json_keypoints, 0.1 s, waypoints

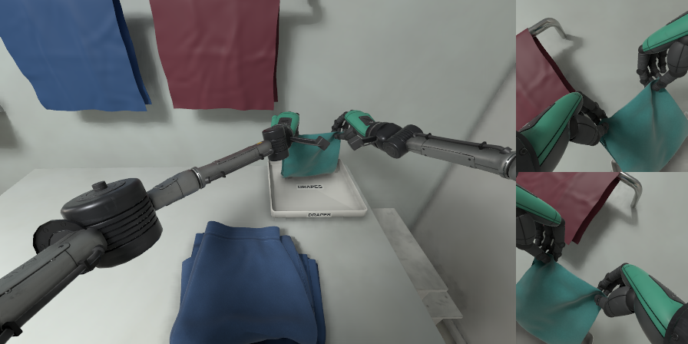R 791 -174 193, 58 28 -77, 72 26 64, 0, tips 17 43 123, 22 59 125, 4 57 125, -12 51 120, -28 54 109. L 773 -35 192, 62 -14 -78, -77 8 -63, 0, tips 16 -44 122, 21 -58 126, 4 -53 125, -12 -49 121, -27 -51 109. Base. Head 6 31. Camera 135 9 531, 79 8 -61, 10 -100 -1
{"right": {"points": [721.3, -207.0, 285.1, 783.5, -176.3, 186.7, 798.0, -171.0, 199.5], "thumb": [17.4, 43.1, 122.7], "index": [21.5, 58.6, 125.4], "middle": [4.2, 57.5, 125.0], "ring": [-11.6, 51.0, 119.9], "little": [-27.6, 54.0, 109.1]}, "left": {"points": [698.9, -18.3, 284.7, 765.2, -33.9, 185.4, 780.6, -35.5, 198.0], "thumb": [16.2, -44.0, 121.9], "index": [20.6, -57.7, 126.2], "middle": [4.0, -53.2, 124.6], "ring": [-12.4, -49.0, 121.5], "little": [-27.2, -50.9, 109.4]}, "base": [0.0, 0.0, 0.000], "head": [0.100, 0.549]}

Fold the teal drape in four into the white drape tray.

{"right": {"points": [735.2, -206.2, 297.9, 794.4, -175.9, 197.5, 809.2, -170.4, 209.8], "thumb": [18.2, 65.3, 111.7], "index": [20.5, 43.3, 118.8], "middle": [4.6, 49.1, 121.1], "ring": [-11.6, 50.8, 119.8]}, "left": {"points": [712.0, -17.5, 297.8, 775.6, -33.0, 196.7, 791.4, -34.4, 208.9], "thumb": [18.2, -65.2, 111.3], "index": [19.7, -39.3, 118.7], "middle": [4.5, -46.8, 121.4], "ring": [-12.4, -48.9, 121.5], "little": [-27.1, -50.8, 109.4]}, "base": [0.2, -0.7, 0.000], "head": [0.094, 0.553]}
